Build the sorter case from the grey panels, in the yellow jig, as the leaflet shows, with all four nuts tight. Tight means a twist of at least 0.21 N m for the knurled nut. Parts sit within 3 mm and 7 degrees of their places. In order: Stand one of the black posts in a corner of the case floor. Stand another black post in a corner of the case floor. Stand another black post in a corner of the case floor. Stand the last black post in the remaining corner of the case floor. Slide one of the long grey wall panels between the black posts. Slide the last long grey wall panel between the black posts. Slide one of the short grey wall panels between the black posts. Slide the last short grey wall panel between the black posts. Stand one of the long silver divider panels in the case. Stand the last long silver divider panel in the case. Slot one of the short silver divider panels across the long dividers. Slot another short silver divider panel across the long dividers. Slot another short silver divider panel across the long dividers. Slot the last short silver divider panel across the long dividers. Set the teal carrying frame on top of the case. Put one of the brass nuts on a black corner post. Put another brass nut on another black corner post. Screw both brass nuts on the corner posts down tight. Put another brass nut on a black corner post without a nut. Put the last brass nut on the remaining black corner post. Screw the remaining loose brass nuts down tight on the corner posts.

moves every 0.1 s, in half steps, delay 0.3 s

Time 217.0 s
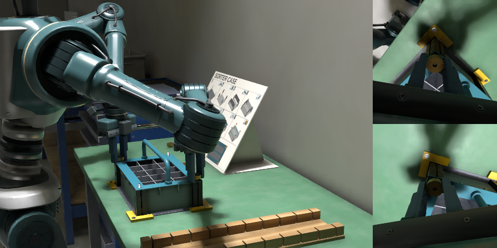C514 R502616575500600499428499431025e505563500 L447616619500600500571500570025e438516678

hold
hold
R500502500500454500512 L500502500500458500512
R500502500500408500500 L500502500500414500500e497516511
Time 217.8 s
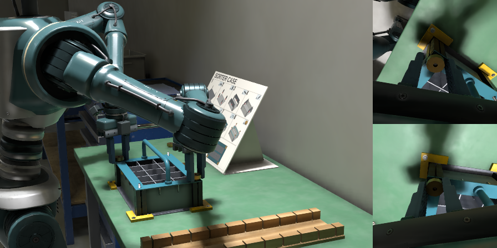C514 R502616575500600499433499426025e505563500 L447616619500600500567500574037e438515678

R500500500500390500500 L500502500500398500500
R500500500500392500500 L503502500500400500500
R500500500500390500500e507480502 L501502499499398499500
R500500500500390500500 L501502501500398500500
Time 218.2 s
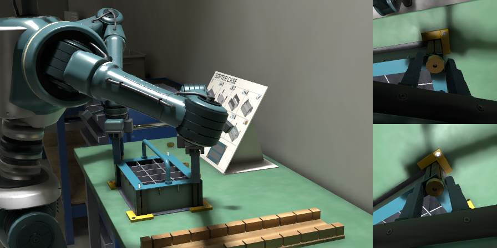C514 R502616575500600499510499400037e507560500 L447616619500600500495500600037e437520681

R500500500500390500500 L500502500500398500500
R500500500500392500500 L501502501500398500500e494522505
R501500501500390500500 L500502500500396500500
R501500501500390500500 L501502501500398500500
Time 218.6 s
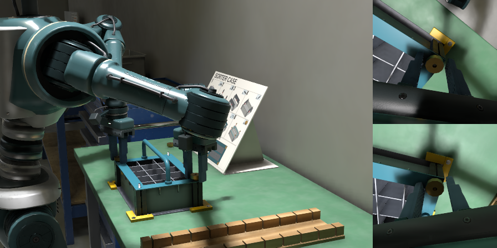C514 R502616575500600499573500432037e508557500 L447616619500600500434500575037e435525684

R501500501500390500500 L500502503500398500500
R500500500500390500500 L500502503500398500500e493520507
R500500500500390500500e506480500 L499502501500398500500
R500500500500392500500 L499502501500398500500
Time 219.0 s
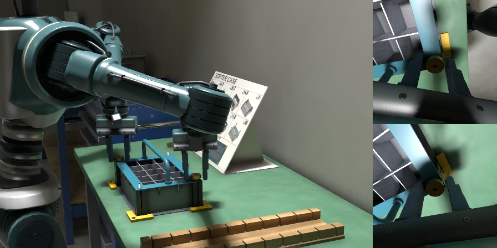C514 R502616575500600500598500518037e509554500 L448616619501600500400501499037e433530686

R500500500499390499500 L500502500500398500500
R500500500500390500500 L499502501499398501500
R500500500500390500500 L501502501500398500500
R501500501500392500500 L500502500500398500500e494520503
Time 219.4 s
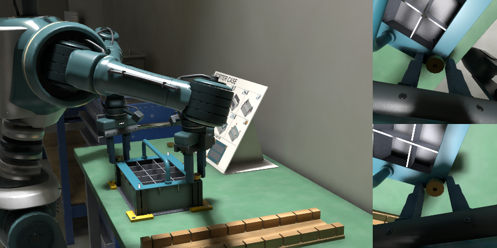C514 R502616575500600500553500585037e510551500 L448616619501600501429501429038e431535687

R500500500500390500500 L501502499500396500500
R500500500500404500463 L503502500500410500463
R500500500500478500500 L503502500500476500500
R500500500500558500500 L500502500500550500500
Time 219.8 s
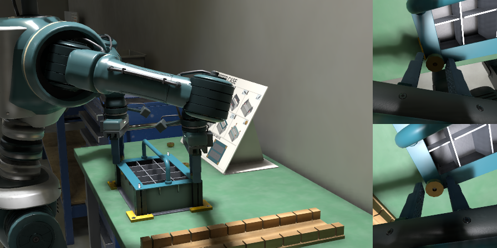C514 R502616575500600500484500599037e510549501 L447616619500600501488501401037e429540689

R500502500499596501500 L500502500500584500500e510476496
R500502500499604501500e500506503 L500502500500590500500
R500502500500602500500 L500502500500590500500
R500502500500602500500 L500504500500590500500
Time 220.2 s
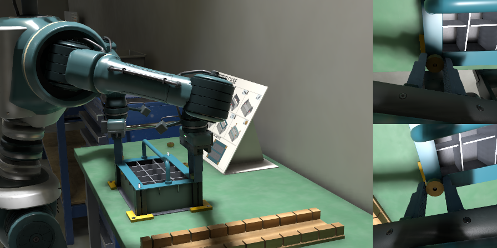C514 R502616575500600500475500597027e510549501 L447616619500600500499500400027e428542689

R500502500500602500500 L500504500500590500500
R500502500500602500500 L500504500500590500500e512476492
R500502500500602500500 L500504500500590500500
R500502500500602500500 L500504500500590500500
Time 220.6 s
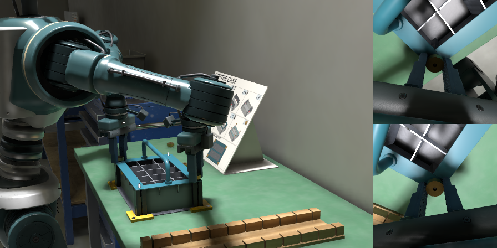C514 R502616575500600500542500591027e510551501 L447616619500600500444500417027e430537688

R500502500500602500500 L500504500500588500500
R500502500500602500500 L500504500500588500500e509478492
R500502500500602500500e497510500 L500504500500590500500
R500502500500598500500 L500504500500588500500
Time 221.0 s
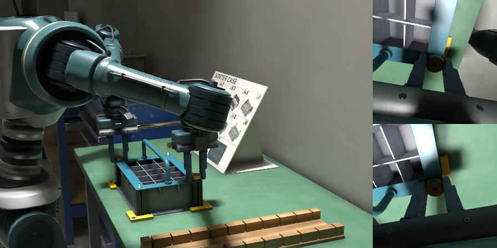C514 R502616575500600499596500527027e509553500 L447616619500600500402500479027e432533687

R500502500500578500500 L500504500500572500500
R500502500500558500500 L500504500500556500500
R500502500500548500500 L500504500500548500500
R500502500500546500500 L500504500500546500500
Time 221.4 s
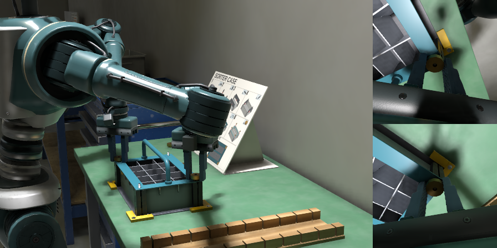C514 R502616575500600499590500456027e508556500 L448616619500600500409500542027e434528685

R500502500500546500500 L500504500500548500500e508484490
R500502500500544500500 L500504500500546500500
R500502500500532500500 L500504500500534500500
R500502500500522500500 L500504500500524500500
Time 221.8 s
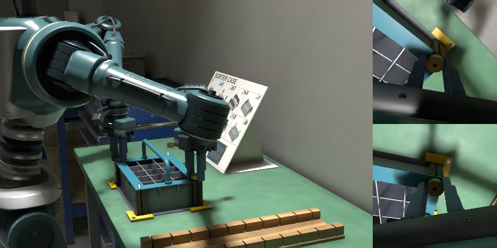C514 R502616575500600499567500426027e508557500 L448616619500600500429500571027e434526684

R500502500500516500500 L500504500500518500500
R500502500500514500500 L500504500500516500500
R500502500500514500500 L500504500500516500500
R500502500500518500500 L500504500500518500500
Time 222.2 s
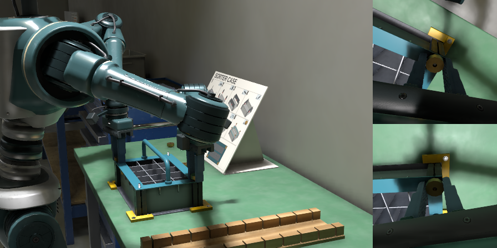C514 R502616575500600499550500413027e507558500 L447616619500600500446500584027e435523683

R500500500500528500500e501496501 L500504500500530500500
R501500501500538500500 L501504499500540500500
R503500500500544500500 L501504499500546500500
R503500500500546500500 L501504499500546500500
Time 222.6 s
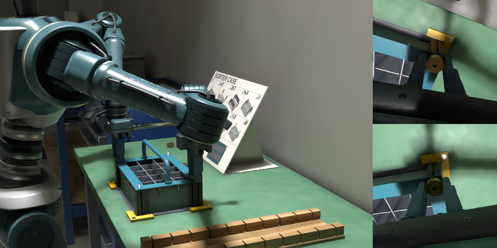C514 R502617575500600500536500407025e507559500 L447616619500600500459500591027e435523682

R503500500500546500500 L500504500500546500500
R501500499500546500500 L500504500500546500500
R500500500500500500500 L500500500500500500500
hold
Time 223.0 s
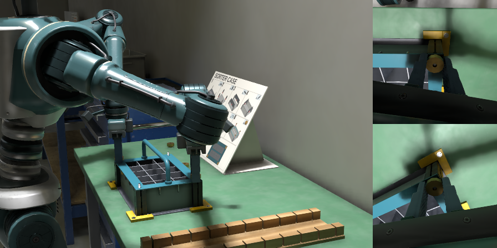C514 R502617575500600500504500400025e507559500 L447616619500600500491500600026e436521681

hold
hold
hold
R500500500500502500500
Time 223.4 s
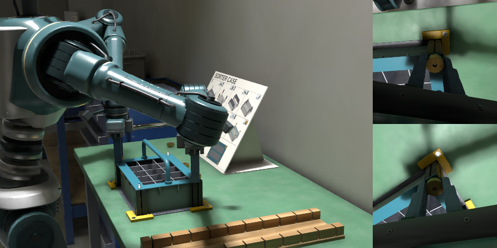C514 R502617575499600500499500400025e507560500 L447616619500600500497500600026e436521681

R500500500500518500500
R500500500500536500500
R500500500500546500500
R500500500500546500500
R501500499500534500500
R501500499500522500500
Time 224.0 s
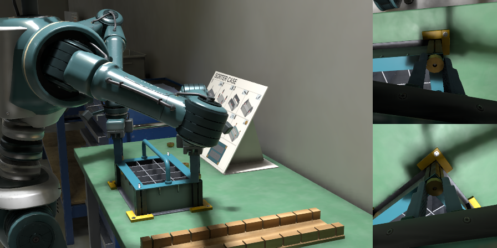C514 R502617575499600500486500401025e506560500 L447616619500600500496500600025e436521681

R501500499500518500500
R500500500500518500500
R500500500500516500500
R500500500500498500500 L500500500500500500500
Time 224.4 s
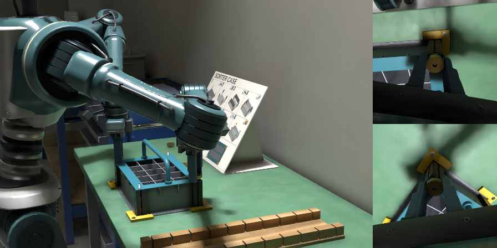C514 R502617575499600500462500407025e506562500 L447616619500600500496500600025e436521681

hold
hold
hold
hold
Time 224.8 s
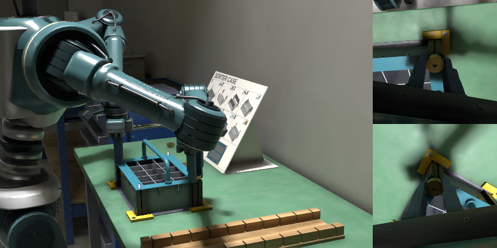C514 R502617575499600500455500411025e506562500 L447616619500600500496500600025e436521681

R500500500500512500500 L500500500500514500500
R500500500500528500500 L500500500500530500500
R500500500500536500500 L500500500500538500500
R500500500500534500500 L500500500500534500500
R500500500500522500500 L500500500500522500500
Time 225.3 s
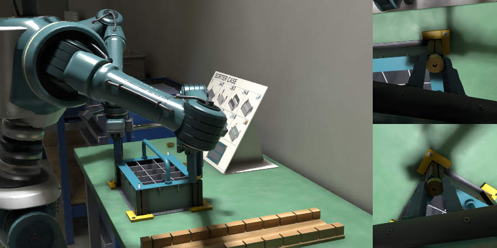C514 R502617575499600500454500411025e506562500 L447616619500600500499500600026e436521681

hold
hold
R500500500500516500500
R500500500500530500500
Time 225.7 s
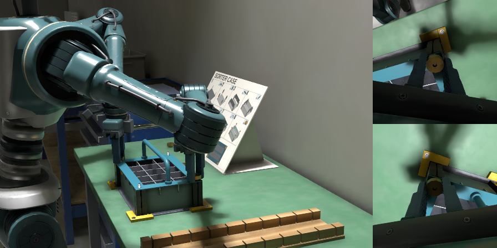C514 R502617575500600500437500423025e505563500 L447616619500600500520500598026e436520681

R500500500500536500500
R500500500500534500500
R500500500500522500500
hold
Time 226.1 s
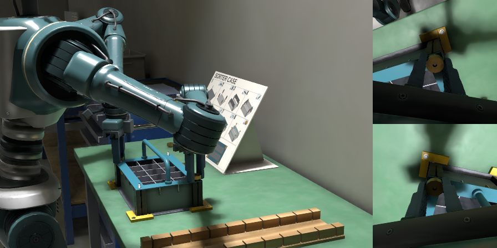C514 R502617575500600500428500431025e505564500 L447616619500600500521500598026e436519681

hold
R500500500500502500515 L500500500500502500515
hold
hold
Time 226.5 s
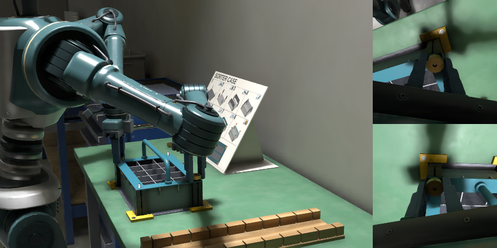C514 R502617575500600500418500442026e505564500 L447616619500600500521500598026e436519681

hold
R500496500 L500496500
R500478500 L500478500
R500458500500498500500 L500458500
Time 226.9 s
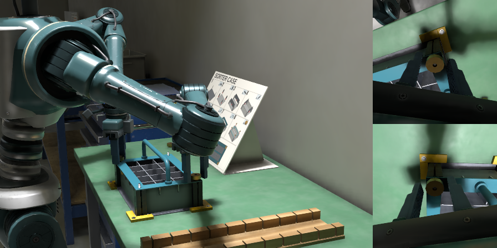C514 R502617575500600500418500443041e505564500 L447616619500600500522500598041e437519681

R500436500500488500500 L500442500500498500500
R499424499500478500500 L500438500500494500500
R501430499500470500500 L500466500500490500500e487472501
R500446500500466500500 L499498499500488500500
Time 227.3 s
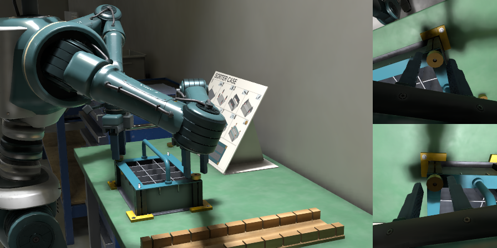C514 R502612575500600500418500443041e506563500 L448611619500600500522500597041e435516681

R500462500500470500500 L500510500
R500474500499476501500
R500486500
R500494500500496500500
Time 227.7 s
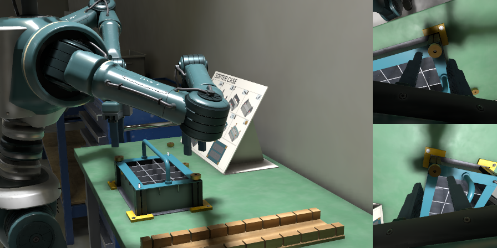C514 R502597575500600500432500427041e508557501 L447603619500600500516500599041e432510682

hold
hold
hold
B500502498
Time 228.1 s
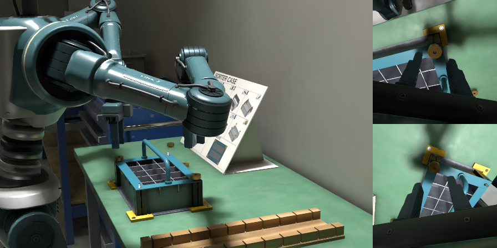C514 R502594575499600499440499420041e509555502 L448604619500600500515500599041e432511682

B500507495
B500512491
L499500501 B500517487
B500521483
B501525480
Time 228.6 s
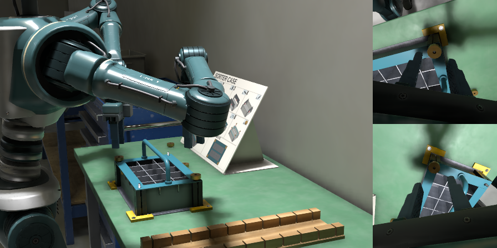C514 R502594575499600500440499420041e508555502 L447604620500600500516500599041e432511683

B501527477
B501531475
B500533473
B501535472
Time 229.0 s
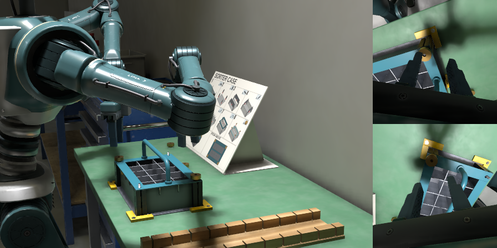C514 R498594578499600500436499423041e500555505 L445604625500600500520500598041e434511689

B501537470
B501538469
B501537470
B501536471
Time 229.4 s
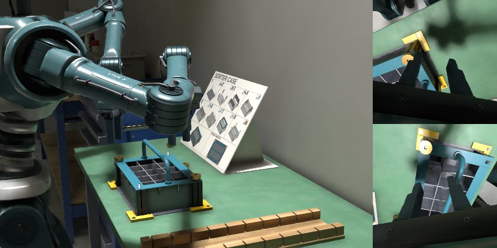C514 R492594582499600500431499428041e488555509 L444604633500600500527500596041e437511698

B501535472
B501533473
B501530475
B500527477
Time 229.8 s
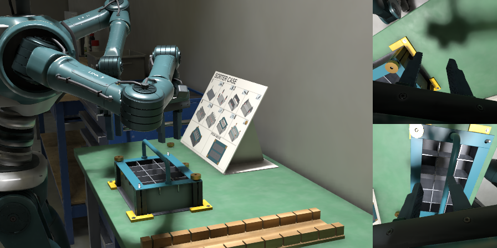C514 R485593589499600500424499435041e475555516 L442604645500600500537500593041e441511709

B500524481
B500520484
B500516487
B500511491
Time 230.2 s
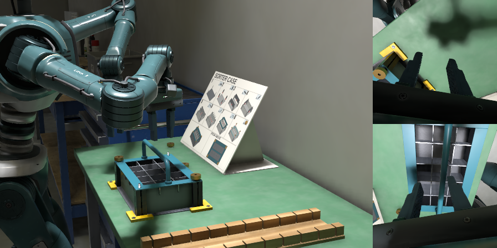C514 R480594594499600500419499442041e464555522 L441604653500600500544500590041e445511717

B500506495
hold
hold
R509504522500492500505e516494518 L512506516500490500505
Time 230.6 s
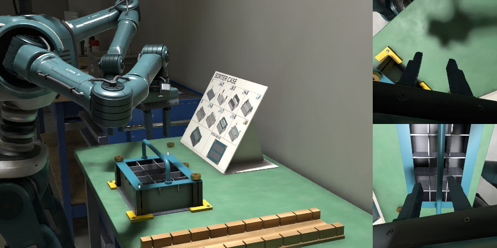C514 R478593597499600500417499445041e459555526 L441604658500600500548500588041e448511722

R516508548500482500500e533488540 L522512537500480500500
R523514571500474500500e542496559 L533518554500470500500
R527520581500468500500 L539520562500464500500
R528526585500466500500 L542520562500462500500
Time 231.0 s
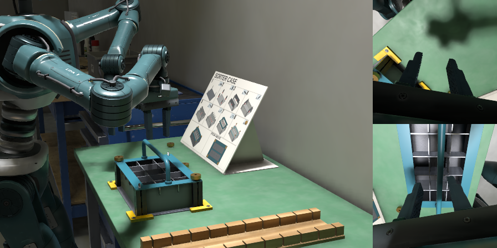C514 R478594599499600500418499443042e460555528 L442605659500600500545500589043e447511723

R527532586501466499500 L541520563500462500500e461538562
R524538586501466499500 L540522566500462500500e455556567
R524540586501466499500 L542522567500462500500e454550557
R524542583501468499500 L540520566500462500500e463528536
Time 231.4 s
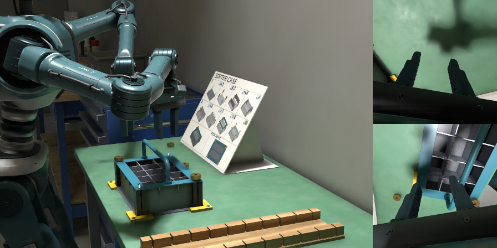C514 R483597613499600499430499429046e469556543 L449608670500600500525500597046e441514734

R523542582500468500500 L539520564501464499500e469516528
R520546579500466500500 L539520564501464499500e467528529
R517552576501466499500 L539522564500462500500e470534524
R515560570501466499500 L540522566500462500500e475520520
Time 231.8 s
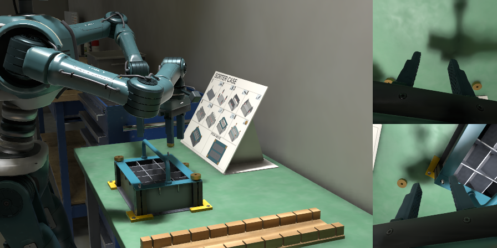C514 R489607634499600500453499412046e473558561 L459613686500600499493501600046e431524747

R512558562501468499500 L539520564500462500500
R509550549501474499500 L539520564501462499500
R505540536501482499500 L539522564501462499500
R503520519501490499500 L539520562500464500500
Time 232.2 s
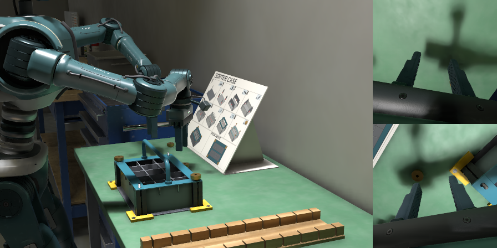C514 R492616649499600499474499403046e474561578 L466618698500600500468500595046e425529752

L535520560500464500500
L529518550500470500500
R500500500 L522512537501478499500
L512506519
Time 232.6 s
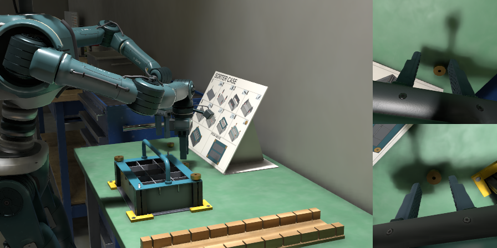C514 R494626659500600499492499400046e471563588 L476623714500600500440500580046e423532753

hold
R500500500 L501500501500500500500
hold
L500500500
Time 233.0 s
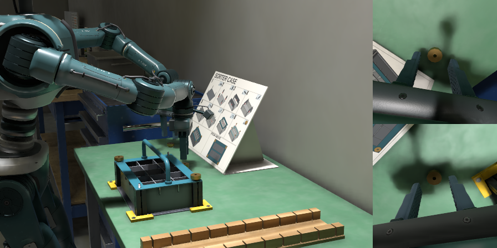C514 R494626659500600499492499400046e471563588 L480626723500600500427500569046e423534753

R500504500 L499502499
R500518500 L500518500
R501534501500498500495 L501534501500500500495
R501540501 L500540500
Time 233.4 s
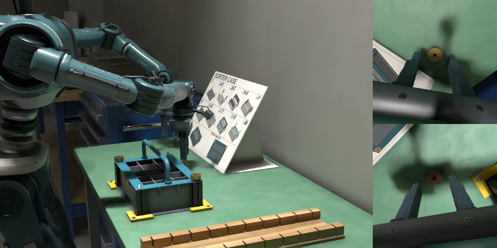C514 R494626659500600500492500400046e471563588 L481626723500600500427500569046e423534753

R499536501 L499534501
R500520500 L499520501
R500508500
hold
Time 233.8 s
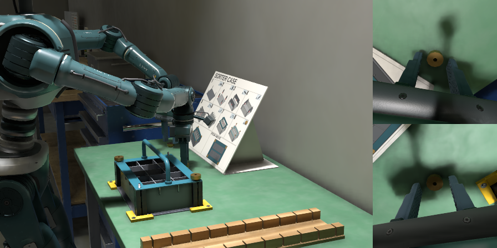C514 R494632659500600499493499400046e470565589 L481631723500600500427500569041e425537752

R500500500500500500460 L500500500500500500460
hold
hold
hold
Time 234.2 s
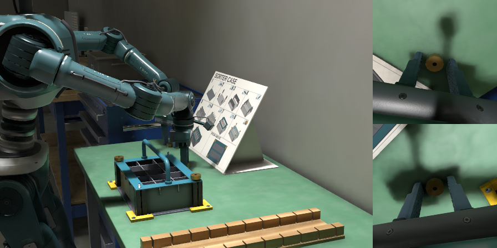C514 R494635659500600500493500400041e469566589 L481634723500600500427500569041e425538752

hold
hold
hold
hold
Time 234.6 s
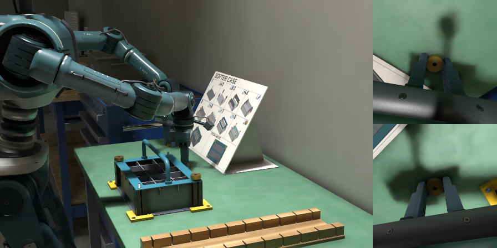C514 R494635659500600500493500400027e469566589 L481634723500600500427500569025e425538752

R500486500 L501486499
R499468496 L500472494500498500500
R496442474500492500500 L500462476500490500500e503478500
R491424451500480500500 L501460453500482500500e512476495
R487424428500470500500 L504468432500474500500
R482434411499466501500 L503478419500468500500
